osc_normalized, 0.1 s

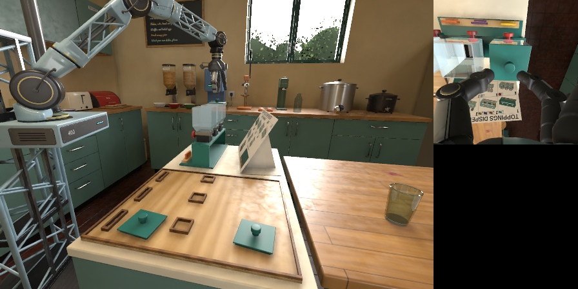R 733 454 373, 0 0 -100, 31 95 0, 41, tips 0 -33 175, 30 125 157, 0 31 178, -30 125 157. Base. Camera 651 -780 394, 7 96 -28, 100 -7 1

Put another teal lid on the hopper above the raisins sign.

[-0.047, -0.132, -0.004, 0.000, 0.000, 0.000, 0.46, 0.000, 0.000, 0.000, 0.000, 0.000, 0.000, 0.000, 0.000, 0.000, 0.000, 0.000, 0.000, 0.000, 0.000, 0.000]
